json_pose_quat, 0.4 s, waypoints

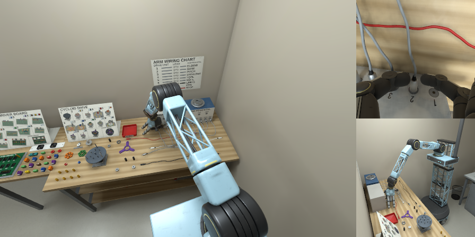R 913 77 54, 20 -13 -97, 12 99 -10, 17, tips 0 -22 158, 30 123 158, 0 19 160, -30 125 157. Base. Camera 17 178 1075, 67 -22 -71, -31 -95 0
{"arm": {"position": [0.913, 0.077, 0.054], "rotation": [0.107, 0.056, 0.991, -0.058], "gripper": 0.017, "thumb": [0.000, -0.022, 0.158], "index": [0.030, 0.123, 0.158], "middle": [0.000, 0.019, 0.160], "ring": [-0.030, 0.125, 0.157]}, "base": [0.000, 0.000, 0.000]}

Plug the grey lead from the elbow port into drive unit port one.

{"arm": {"position": [0.879, 0.085, 0.082], "thumb": [0.000, -0.021, 0.158], "index": [0.030, 0.125, 0.157]}}
